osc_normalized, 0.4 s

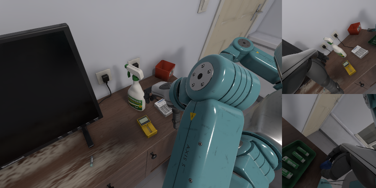R 381 -33 39, 0 0 -100, -5 -100 0, 33, tips 15 23 124, 21 71 125, 4 71 125. L 354 351 291, 0 0 -100, -100 0 0, 96, tips 15 12 123, 21 -106 124, 4 -106 125. Camera 200 532 610, 57 -39 -73, -56 -83 0

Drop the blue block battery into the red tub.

[0.000, 0.000, 0.000, 0.000, 0.000, 0.000, 0.51, 0.001, 0.021, 0.000, 0.000, -0.034, 0.000, 0.000, -0.034, 0.000, 0.000, 0.000, 0.000, 0.000, 0.000, 0.000, -1.00, 0.000, 0.000, 0.000, 0.000, 0.000, 0.000, 0.000, 0.000, 0.000]
